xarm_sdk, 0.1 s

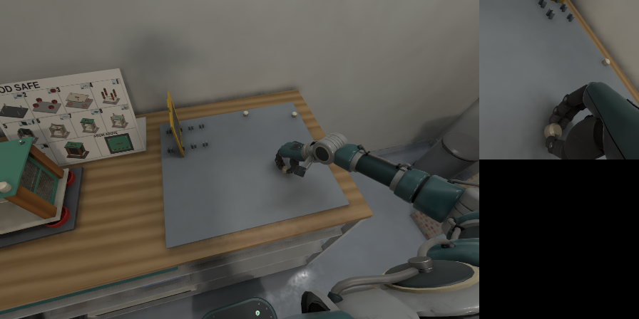R 505 -301 28, 0 0 -100, 88 47 0, 15, tips 15 31 124, 24 61 125, 7 61 125, -10 40 61, -21 40 55. Base. Head -16 55. Camera 122 -25 708, 56 -16 -82, -27 -96 0
arm.set_servo_cartesian([505.0, -301.2, 27.6, 179.9, -0.2, 117.8])
arm.set_gripper_position(133)
arm.move_thumb(15.4, 31.0, 124.0)
arm.move_index(23.5, 60.6, 125.1)
arm.move_middle(6.6, 61.4, 125.4)
arm.move_ring(-9.8, 40.2, 60.9)
arm.move_little(-20.7, 40.0, 55.3)
base.move(0.0, 0.0, 0.0)
head.move(-15.9, 54.6)

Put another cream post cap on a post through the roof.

arm.set_servo_cartesian([505.5, -300.7, 34.9, 179.9, -0.2, 117.8])
arm.set_gripper_position(4)
arm.move_thumb(16.0, 37.8, 122.1)
arm.move_index(22.9, 57.3, 124.1)
arm.move_middle(6.5, 57.3, 124.0)
arm.move_ring(-9.8, 40.2, 58.8)
arm.move_little(-20.7, 39.9, 53.5)
base.move(-0.1, 0.0, 0.0)
